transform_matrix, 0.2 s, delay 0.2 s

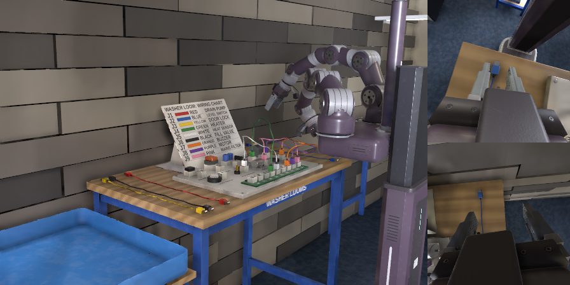R 657 -316 195, 53 4 -84, 9 -100 2, 85. L 275 -226 52, -65 -4 -75, -9 100 2, 32. Base. Camera -636 1673 479, 63 -75 -20, -76 -65 1
right matrix: 0.840 0.094 0.534 0.657 0.087 -0.995 0.037 -0.316 0.535 0.016 -0.845 0.195; gripper: 0.085
left matrix: -0.750 -0.091 -0.655 0.275 -0.082 0.996 -0.044 -0.226 0.656 0.021 -0.755 0.052; gripper: 0.032
base: 0.000 0.000 0.000

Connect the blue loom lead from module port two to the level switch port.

right matrix: 0.840 0.094 0.535 0.657 0.087 -0.995 0.038 -0.316 0.536 0.015 -0.844 0.195
left matrix: -0.637 -0.080 -0.767 0.268 -0.049 0.997 -0.063 -0.227 0.769 -0.002 -0.639 0.027
